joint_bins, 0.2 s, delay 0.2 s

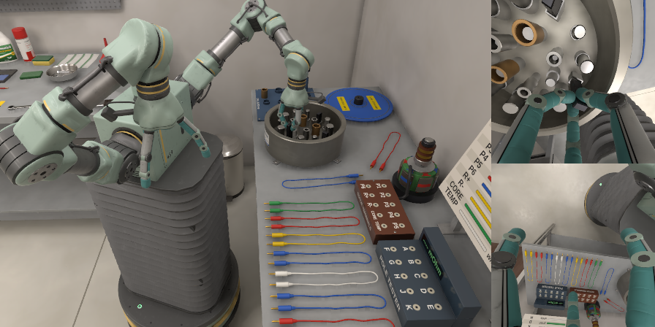R joints 166 51 -117 98 -112 162 66, 290 -319 1233, 0 0 -100, 0 100 0, 142, tips 0 -82 147, 71 41 147, -71 41 147. L joints -37 137 39 112 -78 83 -33, 422 264 977, -4 -6 -100, 59 -81 2, 5, tips 0 13 145, 5 -2 142, -11 -6 146. Torso joints 256. Base. Camera 667 -841 1707, -28 73 -63, 94 34 -2

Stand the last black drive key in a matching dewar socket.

128 128 128 128 128 128 128 255 128 128 128 128 128 128 128 128 128 128 128 128 128 128 128 128 0 128 128 128 128 128 128 128 128 128 128 128 128 128
